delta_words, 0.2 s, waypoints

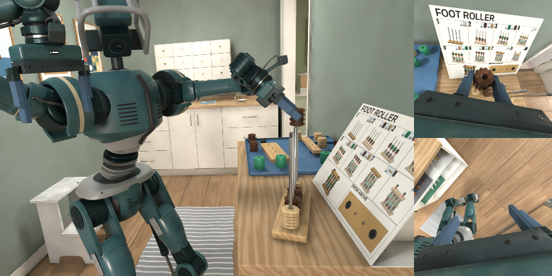R -292 62 535, 0 100 0, -58 0 -82, 110. L 243 144 770, 68 68 -28, -37 -1 -93, 40. Base. Camera 408, -2 25 97, 100 7 0

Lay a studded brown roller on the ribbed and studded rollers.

R right 0 L down 40 tipaway 0 close 10 B500500500
